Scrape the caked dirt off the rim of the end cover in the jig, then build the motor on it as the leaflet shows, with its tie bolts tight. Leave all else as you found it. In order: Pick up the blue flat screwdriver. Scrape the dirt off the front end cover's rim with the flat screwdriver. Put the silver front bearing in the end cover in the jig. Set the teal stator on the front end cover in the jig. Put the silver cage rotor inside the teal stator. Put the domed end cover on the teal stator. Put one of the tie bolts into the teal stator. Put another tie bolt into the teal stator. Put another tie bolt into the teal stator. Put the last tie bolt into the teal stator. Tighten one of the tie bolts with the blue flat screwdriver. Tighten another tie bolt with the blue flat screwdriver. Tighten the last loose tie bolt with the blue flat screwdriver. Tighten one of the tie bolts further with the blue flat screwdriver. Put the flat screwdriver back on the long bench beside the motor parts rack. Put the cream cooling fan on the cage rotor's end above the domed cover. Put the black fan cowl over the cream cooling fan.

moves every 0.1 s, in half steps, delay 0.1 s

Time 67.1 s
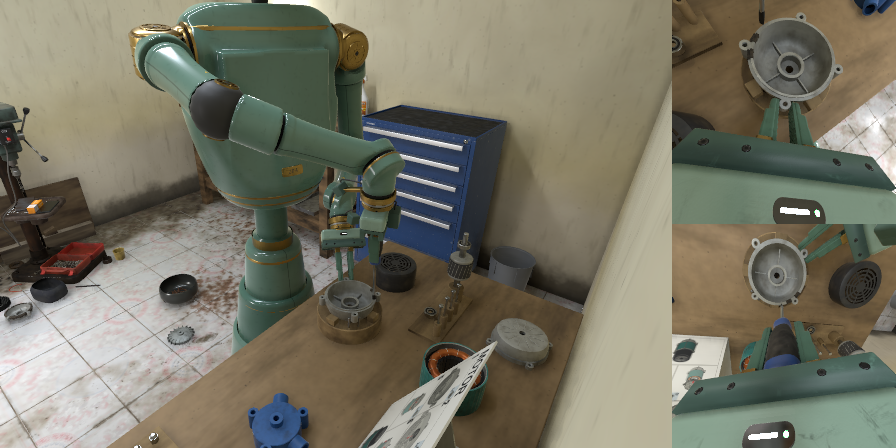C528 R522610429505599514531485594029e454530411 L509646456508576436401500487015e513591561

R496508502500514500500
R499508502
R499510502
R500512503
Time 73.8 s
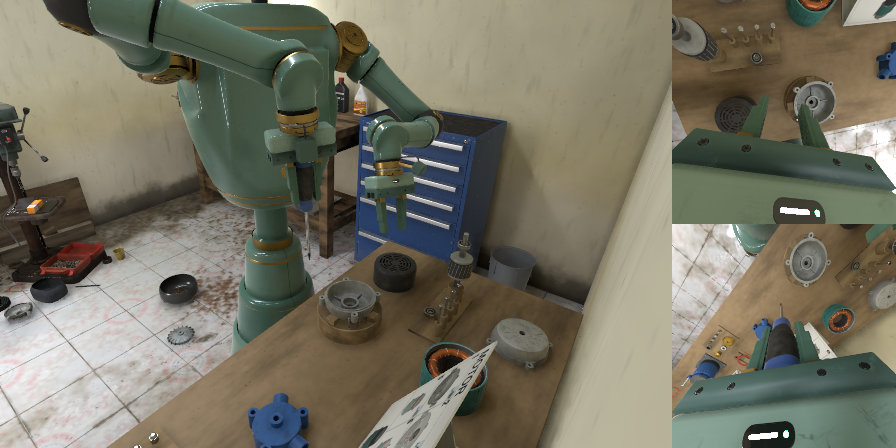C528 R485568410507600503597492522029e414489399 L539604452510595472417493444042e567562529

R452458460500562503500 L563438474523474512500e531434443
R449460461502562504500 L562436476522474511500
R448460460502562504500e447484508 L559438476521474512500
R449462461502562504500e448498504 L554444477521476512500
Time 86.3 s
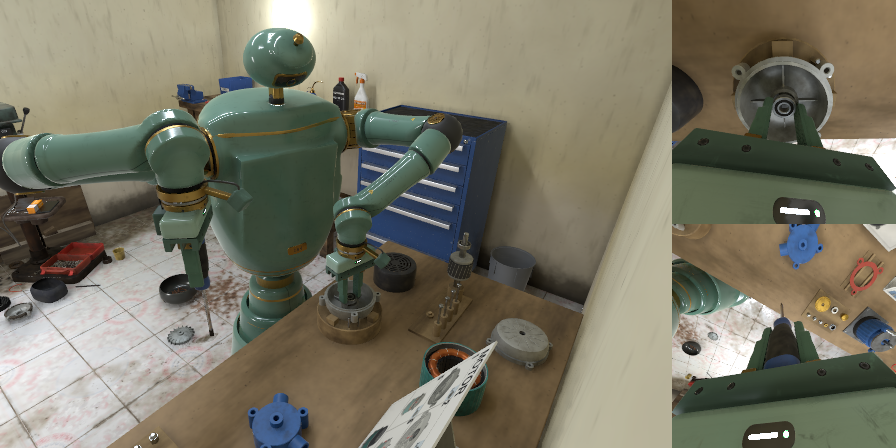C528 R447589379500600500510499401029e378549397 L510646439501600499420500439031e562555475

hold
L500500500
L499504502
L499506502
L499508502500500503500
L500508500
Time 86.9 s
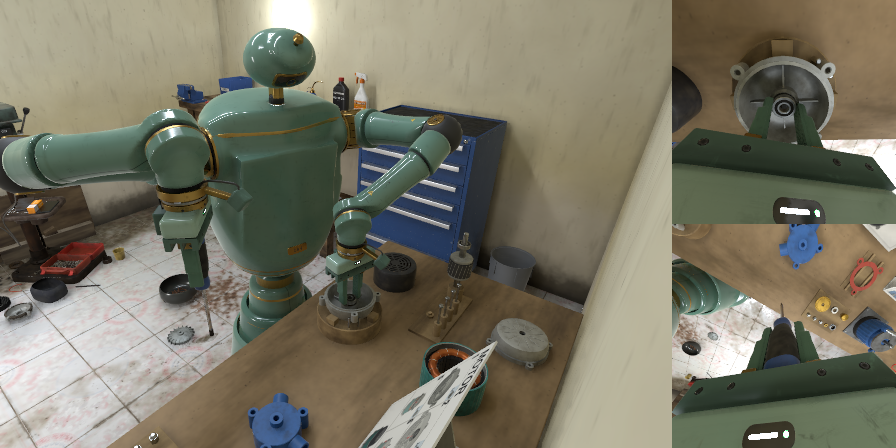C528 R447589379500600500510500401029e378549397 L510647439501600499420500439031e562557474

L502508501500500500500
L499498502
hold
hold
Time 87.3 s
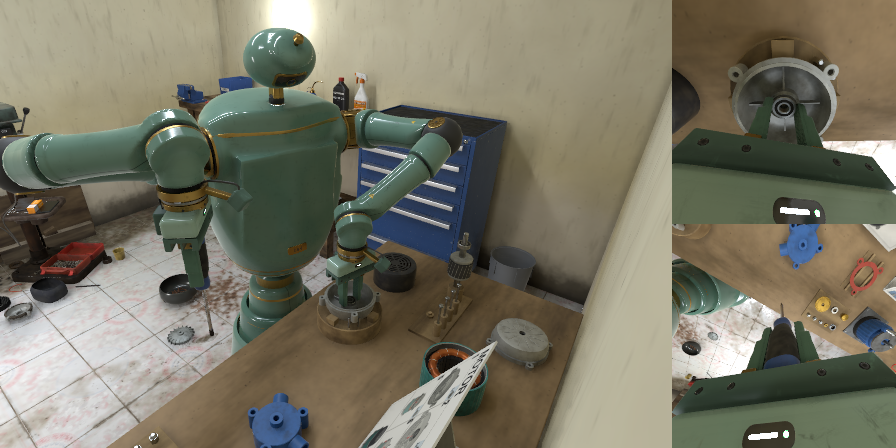C528 R447589379500600500510500401029e378549397 L510648439500600500420500439031e562557474

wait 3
L500500500
hold
L500502500
L500504500
L499504502
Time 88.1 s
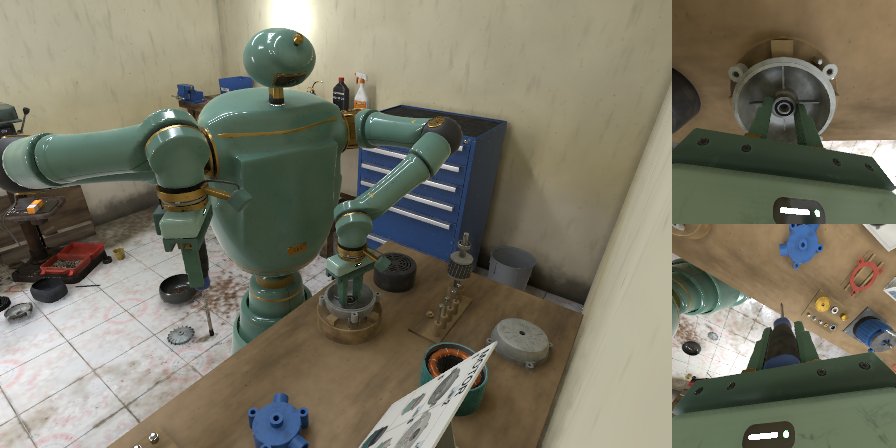C528 R447589379500600500510500401029e378549397 L510648439500600500420500439031e562557474

L499504502
L499504502
hold
L499500502
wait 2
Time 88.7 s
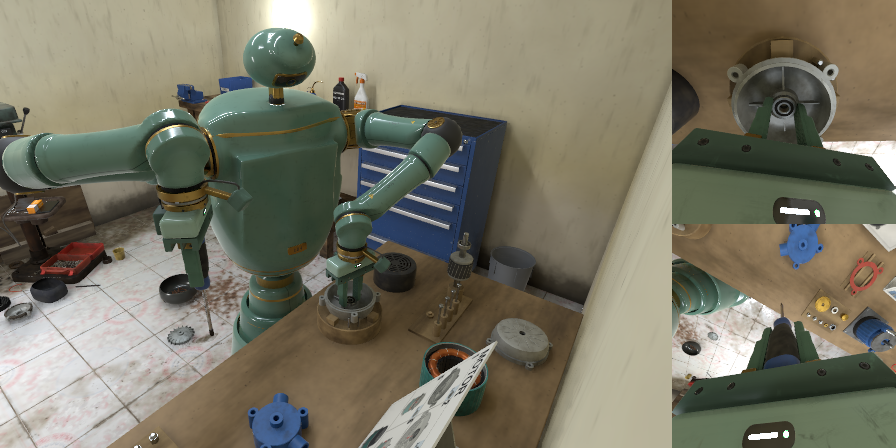C528 R447589379500600500510500401029e378549397 L510649439500600500420500439031e562557474

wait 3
L499500502500500500515
L499500502500500500509
hold
L500500500
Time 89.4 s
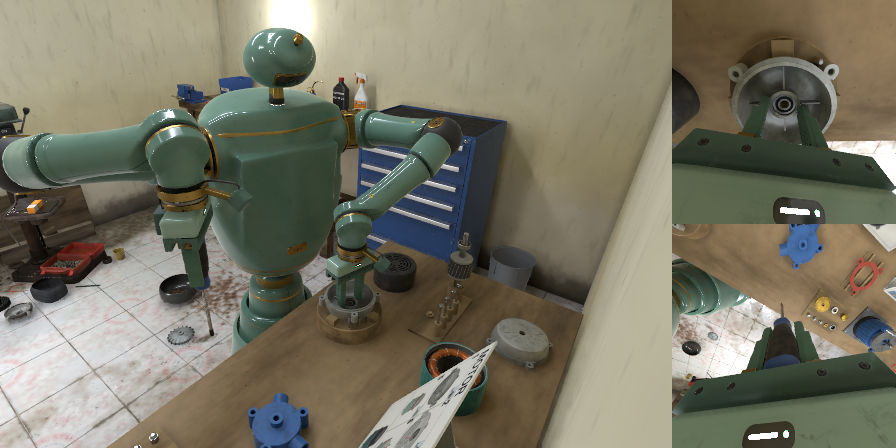C528 R447589379500600500510499401029e378549397 L510649439500600500420500439040e562557474

L500496500
L501488498
L500486500500500500460
hold
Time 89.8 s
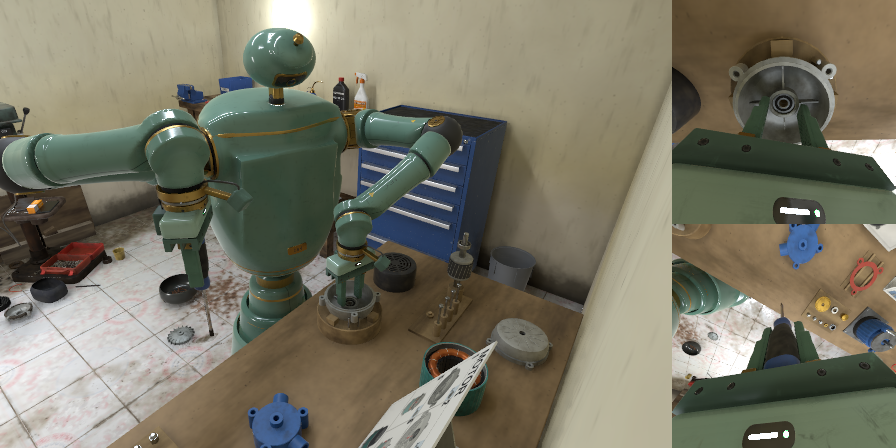C528 R447589379500600500510500401029e378549397 L510647439500600500420500439010e562556475

hold
L502498501
hold
hold
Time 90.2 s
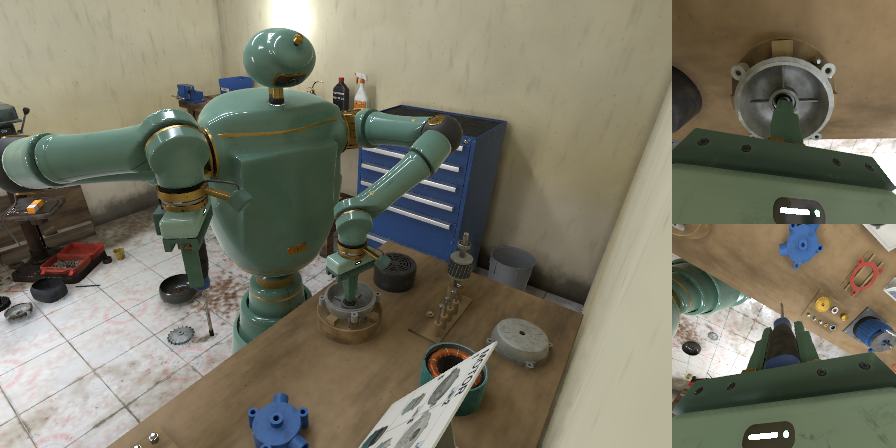C528 R447589379500600500510500401029e378549397 L510647439500600500420500439000e562556475

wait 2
L500504500
L500506500
L499506502
L499506502
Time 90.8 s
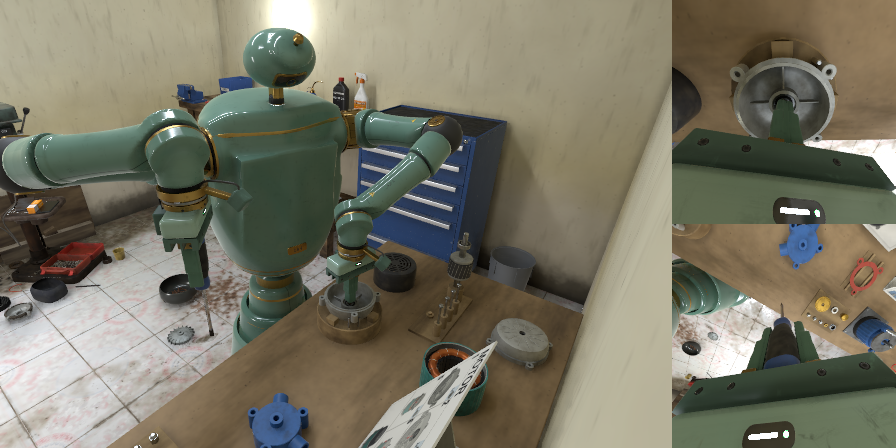C528 R447589379500600500510500401029e378549397 L510648439500600500420500439000e562557474

L500506500
L500506500
L499506502
L500506503
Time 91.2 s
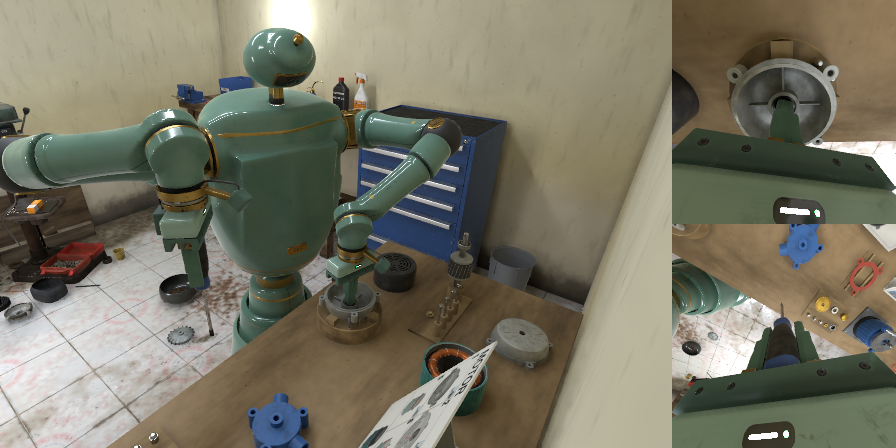C528 R447589379500600500510500401029e378549397 L510649439500600500420500439000e562558474

L502506501
L500506500
L500510500
hold
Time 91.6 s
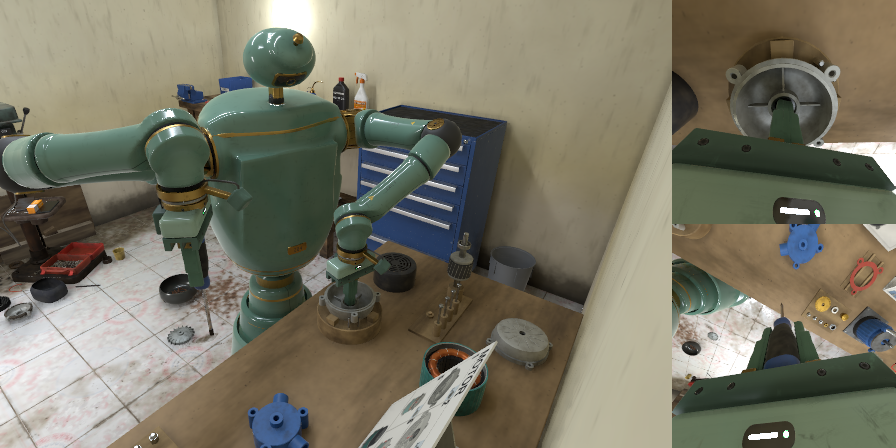C528 R447589380500600499510499401029e378549397 L510650439500600499420500439000e562558474

L500500500
hold
hold
hold
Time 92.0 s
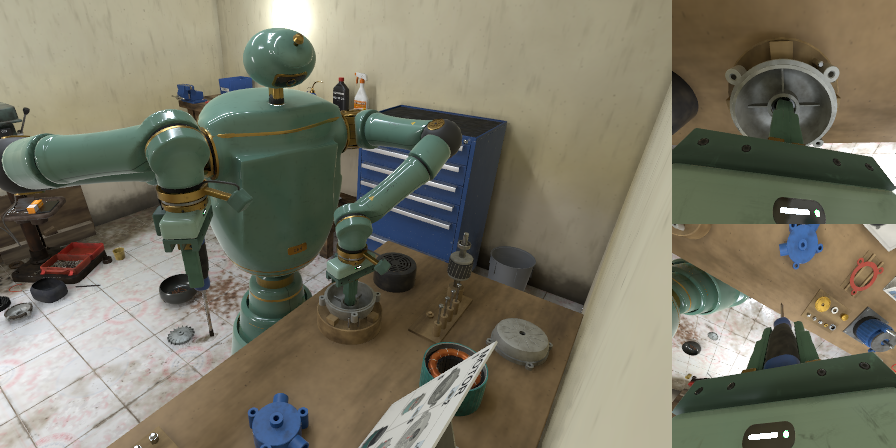C528 R447589379500600500510500401029e378549397 L510650439500600500420500439000e562558474

hold
hold
L500472503
L506448499500502500540
L525446479500506500540
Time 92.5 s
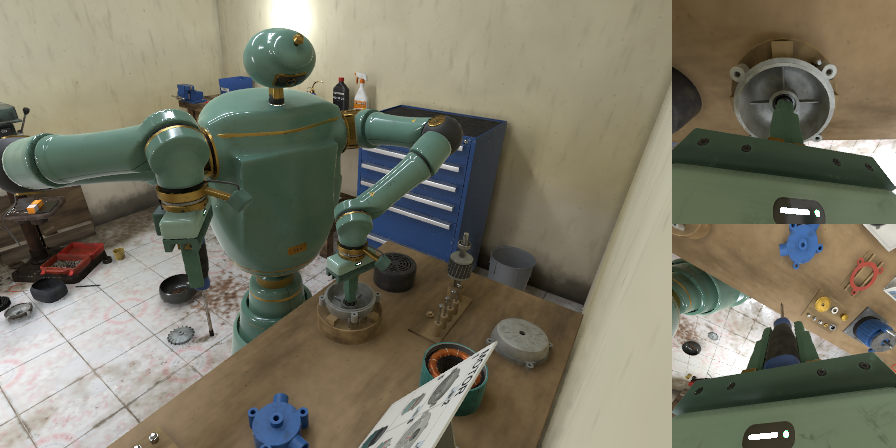C528 R447589379500600500510500401029e378549397 L511644439500600499420500440006e562554475

L543456462500514500540
L544472460500534500515
L538486468500552500500
L537492470500560500500
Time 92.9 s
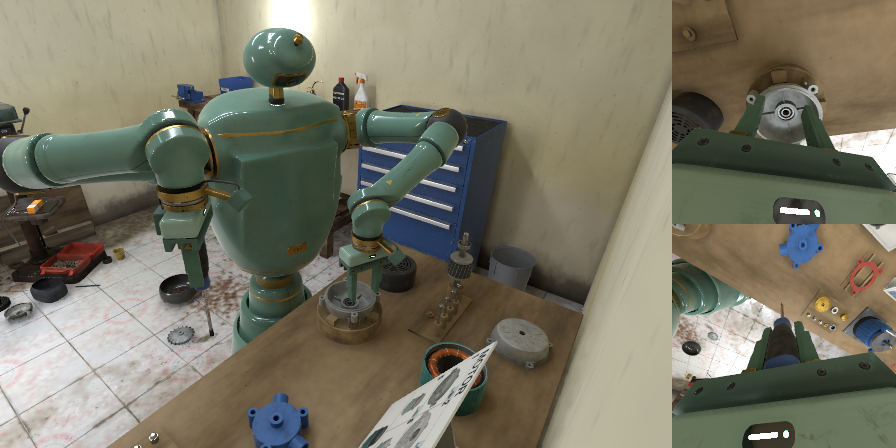C528 R447589379500600500510500401029e378549397 L520637431500600500408499461052e566554479

L538492468498560499500
L543494464498560499500
L545496461500560500500
L547496460500560500500
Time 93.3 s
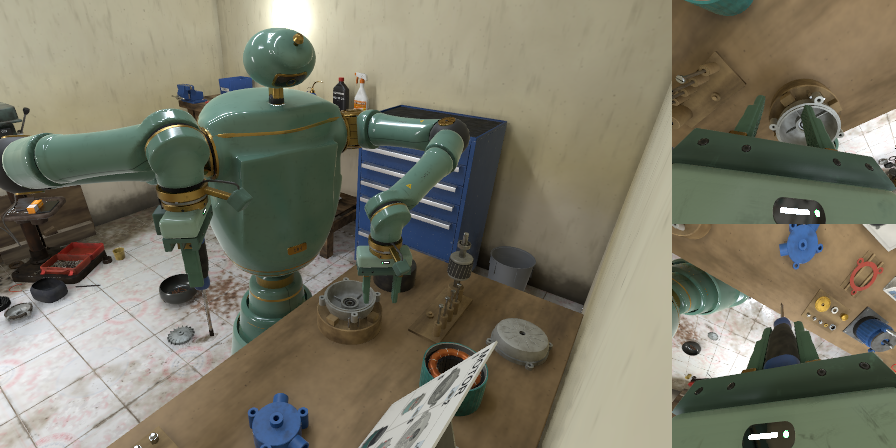C528 R447589379500600500510499401029e378549397 L528636424499600500400499500052e568559480

L549496456498560499500
L553496454498560499500
L552496456498560499500
L554496455498562499500
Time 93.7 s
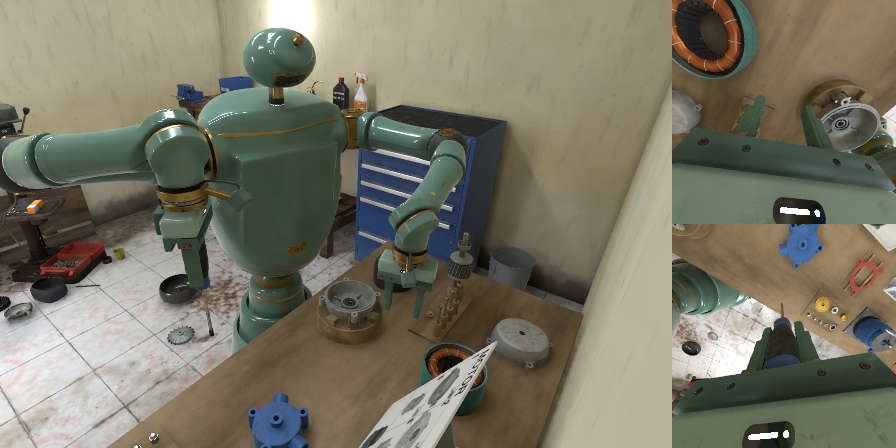C528 R447589379500600499510499401029e378549397 L541635412499600500413499550052e567567478

L556496454498562499500
L552496456498558499500
L548496458498554499500
L535496469498542499500
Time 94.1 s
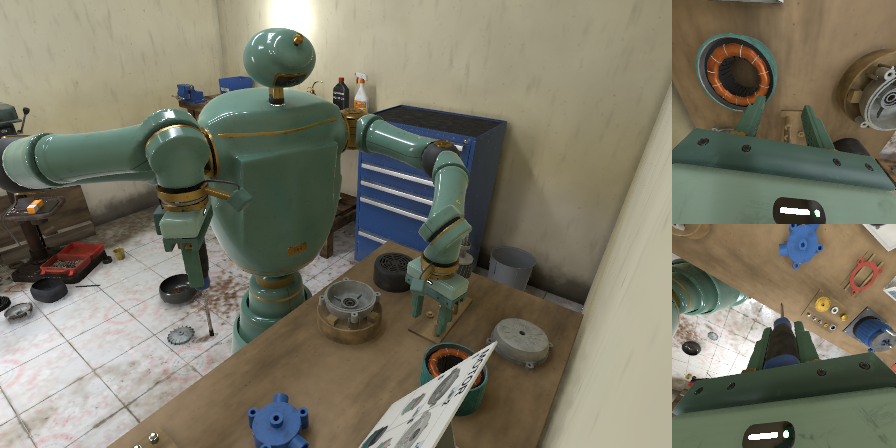C528 R447589379500600499510499401029e378549397 L553635402498600501443498582052e562572473

L522496479497528498500
L511498488497514498500
L502498497
hold
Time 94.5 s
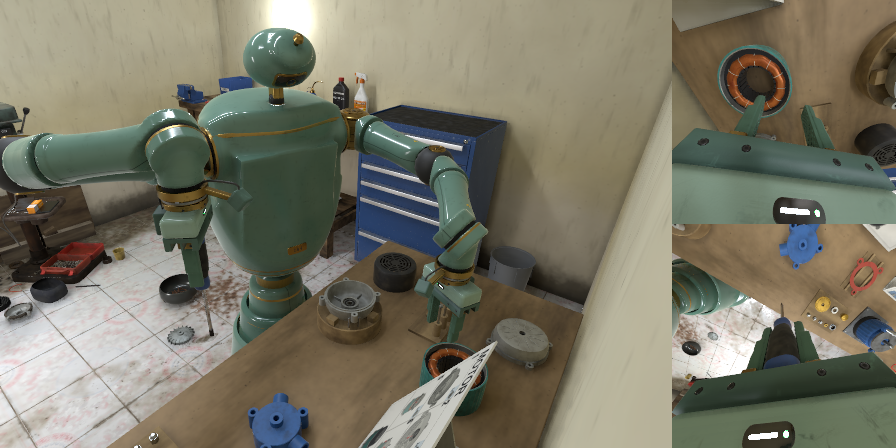C528 R447589379500600500510499401029e378549397 L556635399499600500455499589052e559573471

hold
hold
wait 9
L503524500
L504550498
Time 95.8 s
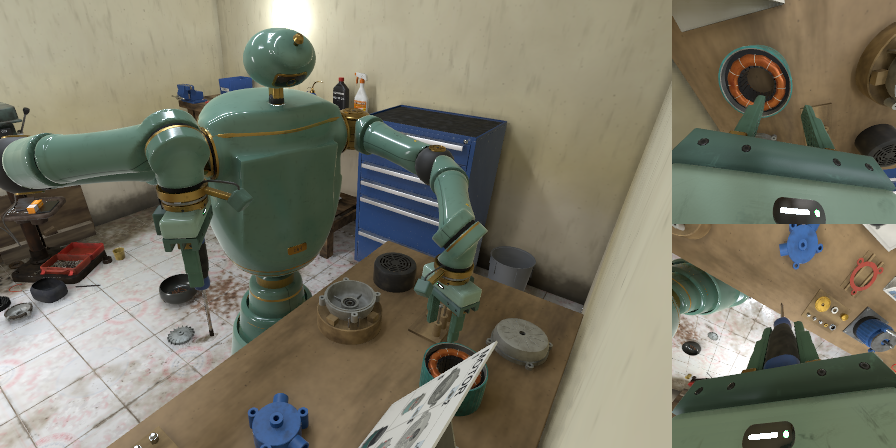C528 R447589379500600500510500401029e378549397 L556634399499600500455500589052e559573472

L503562500
L503558500
L502554501
L500552503
